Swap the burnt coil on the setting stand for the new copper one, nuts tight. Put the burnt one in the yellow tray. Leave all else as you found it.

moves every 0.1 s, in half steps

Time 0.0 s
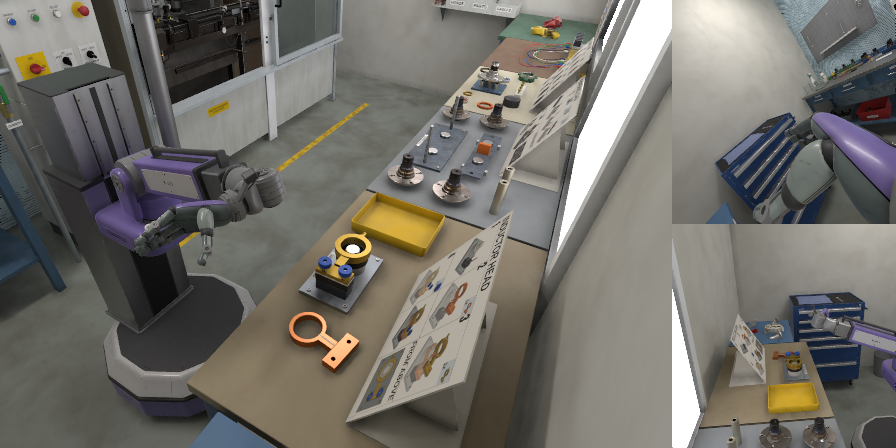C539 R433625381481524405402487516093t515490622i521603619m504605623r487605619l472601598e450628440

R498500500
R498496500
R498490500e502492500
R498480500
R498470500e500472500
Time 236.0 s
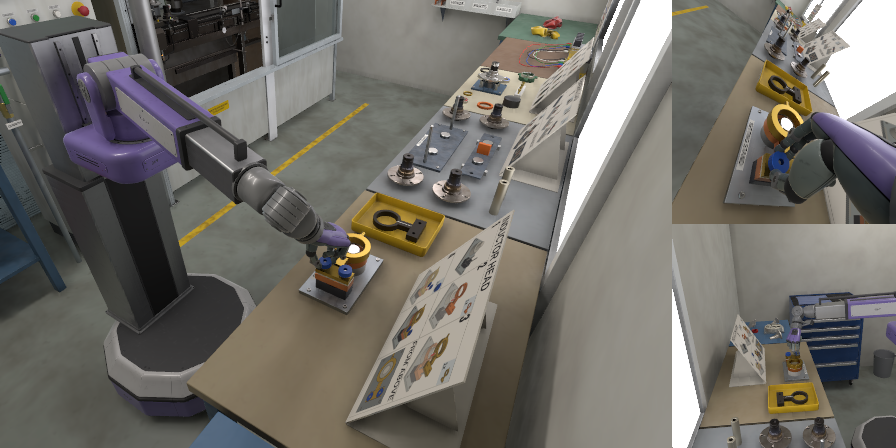C539 R500662416499600500584501555020t514530621i524566623m506565622r492529570l484530561e463610413

R498498502498622498500r500499496l500500498
R498498502498622498500r500499496
R498498502498622498500
R498498502496618499500t505526489i497483496m500486495r500500497l500501499
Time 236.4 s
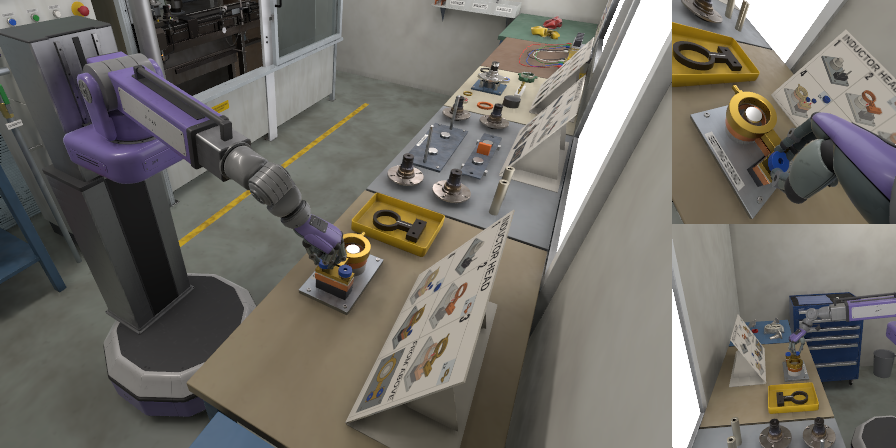C539 R500663416499600501597501476017t514532621i524565623m506563622r492528567l483530559e453609432

R500498502496616499500
R500498502496614499500
R500500502498616500500t506528488i497483495r500501498l501501499
R500500502498620502500
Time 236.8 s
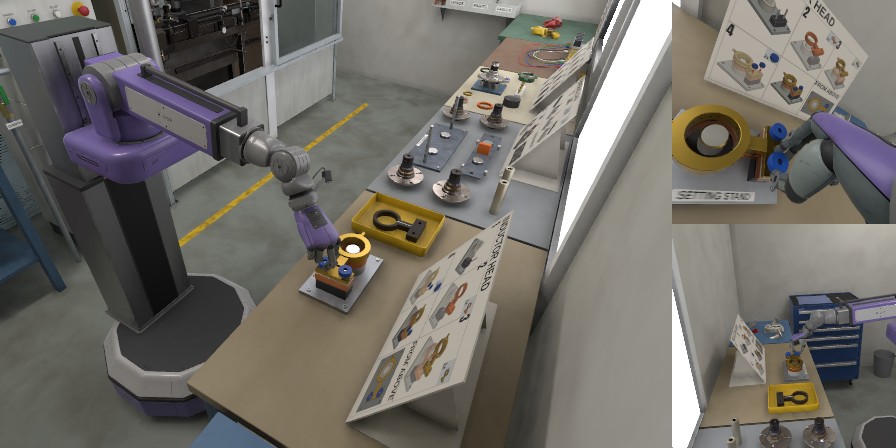C539 R500662416500600502552501414019t513530621i525565623m507564623r492529565l483531557e459609449

R500500502498622502500
R500500500498624502500
R500500500498622502500
R500500500497624504500t510529487r499500498
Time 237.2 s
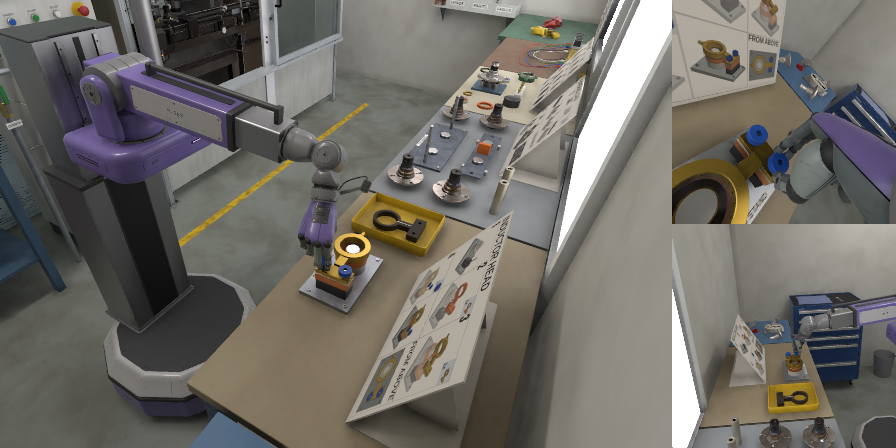C539 R500662417501600501472501404018t509530621i525563623m507565623r492529564l483531556e478609454

R498500500499624504500
R498500500499626504500t515529487m498483492
R496500501500626500500
R496500501500626498500t520529487m498481492
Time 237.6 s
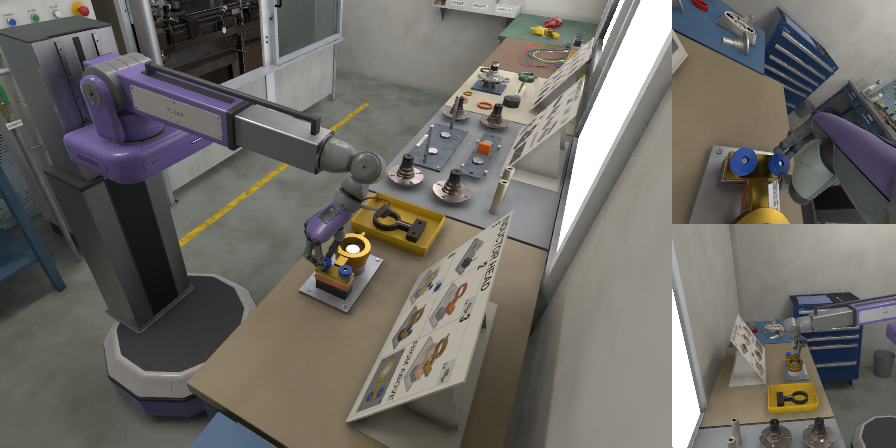C539 R500663416502600499410501456016t503532620i526562623m506564623r492529564l483531556e498610445

R498498500500490500500t523529487l500500501
Rt526529487i495485495
hold
Rt520529486i496480494m499488495r500500499
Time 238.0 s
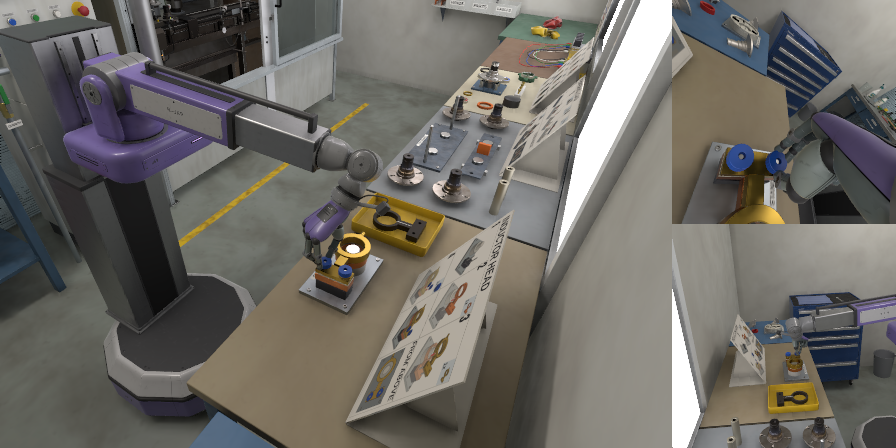C539 R499662417501600499418500443017t509531621i525565623m506561622r492529564l483531556e497610447

hold
Rt515526489i496483495m499490495
Rt508511497i498493498m500496498
R503500492t500499500i501500500m501500500r499500500l499500500
Ri501500500m501500500r499500500l499500500
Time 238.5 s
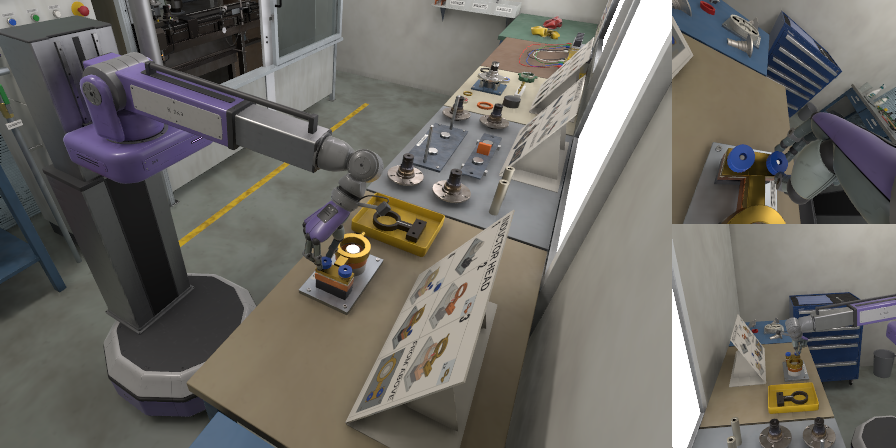C539 R499662417501600499417500444020t507530621i525567623m506563623r491529564l482531556e497610446

Rt502499500i500501500m501500500r500500499l501500500
R503498494m500501500r501500500l501500500
R501494494t503498500i500502500m500502499r500500501l501500501
R501474494500490500500t505494500i500505500m500506499r500500503l500500504
R497448493498478500500t507491500i499508500m501510499r500501507l500500504
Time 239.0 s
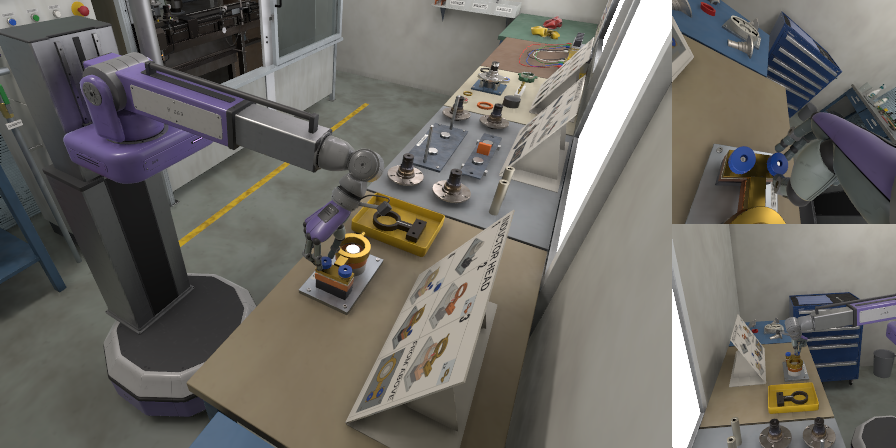C539 R500661416501600499418500442027t509526621i525570623m506567623r492529566l482531557e497609446

R488426488491458492500t506490501i499510500m501513500r500501505l500500506
R477416478484440487500t503491501i499510500m500511501r499502509l500501509
R469412468476430484500t501491501i500510500m500510501l500501509
R466416464472426483500t500491500i500510499m500509500r500501503l500500505
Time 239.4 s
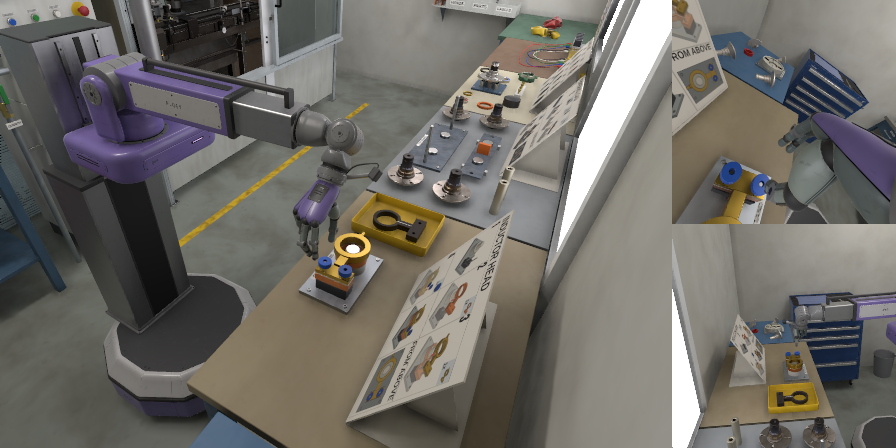C539 R497646412510599492444499417052t515514622i524582623m507581623r491531576l482532567e482597452

R467426466470430485500t500490500i500510499m500510500r500501502l500501504
R471434469469438489500t500489500i500510498m500510500
R476448476473452491500t500489500i500510498m500511500r500500501
R481462481481466495500t500489500i500510497m500511500
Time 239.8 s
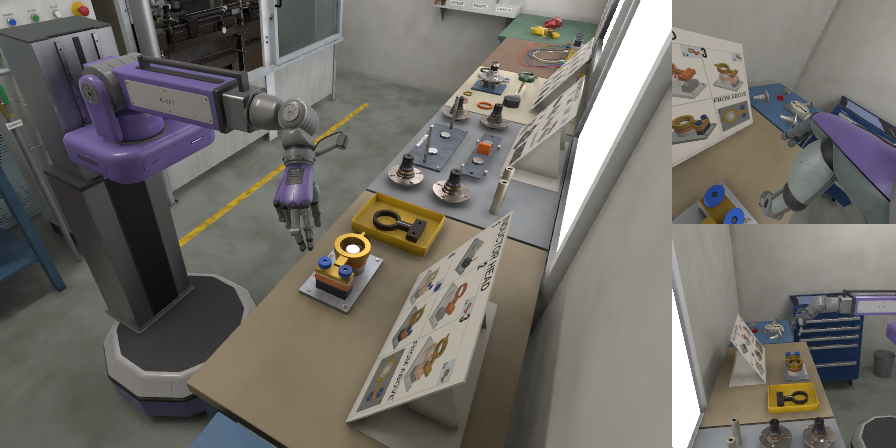C539 R492632406523595481482485403078t515501622i524595622m507594623r491532578l482532570e460591455

R489480490488482496500t500489500i500508498m500511500
hold
hold
R498498500
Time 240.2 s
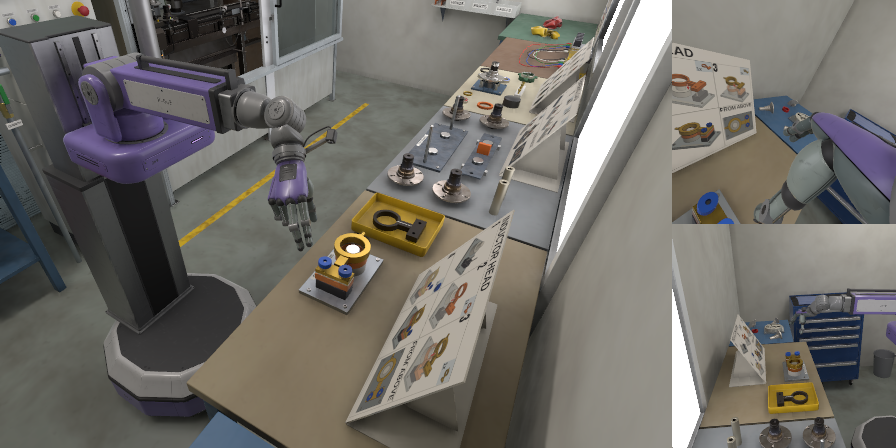C539 R491630404526594478489481403093t515490622i524603619m507605623r491531578l482532570e456591455

hold
hold
hold
hold
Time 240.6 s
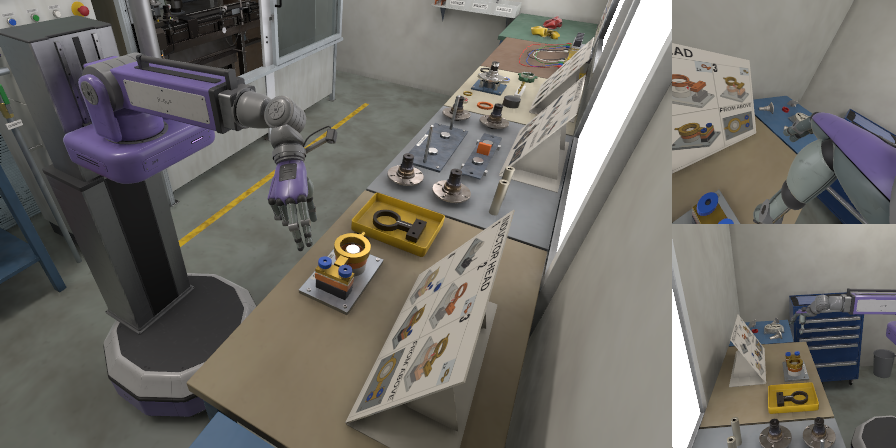C539 R491630404526594478489480403093t515490622i524603619m507605623r491531578l482532570e456591455

hold
hold
hold
hold
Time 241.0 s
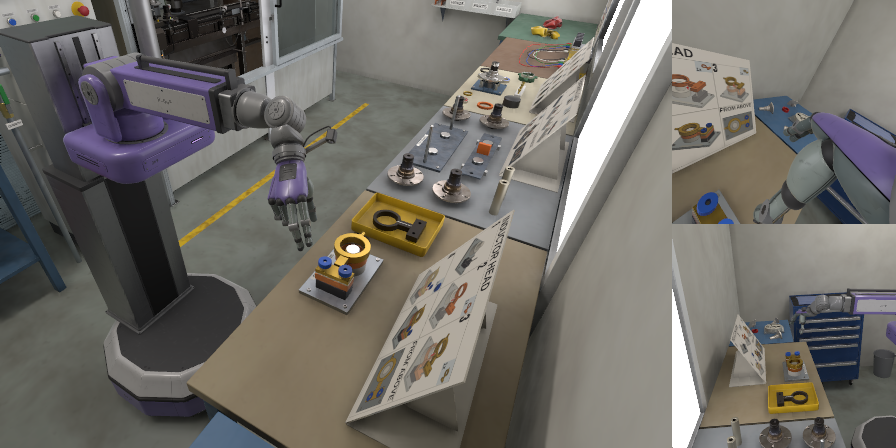C539 R491630404526594478489480403093t515490622i524603619m507605623r491531578l482532570e456591455

done
